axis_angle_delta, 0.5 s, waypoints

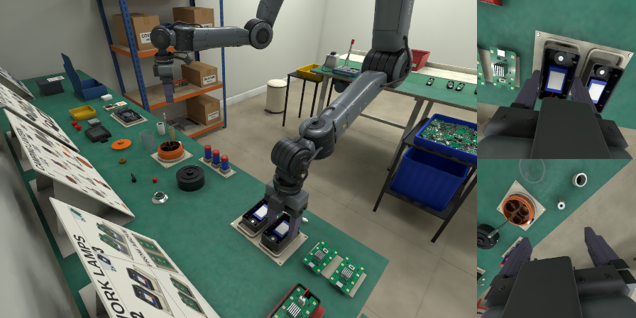R 530 -182 210, 0 0 -100, 0 -100 0, 94. L 247 402 54, 1 6 -100, 57 -82 -4, 56. Base. Camera 440 815 575, -15 -81 -57, -98 18 0

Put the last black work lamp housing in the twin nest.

right position: 0.0 0.0 0.0
left position: 0.0 0.2 -1.2; rotation: 0.02 -0.11 0.99 0.5; gripper: 7.0
base: 0.0 0.0 0.0
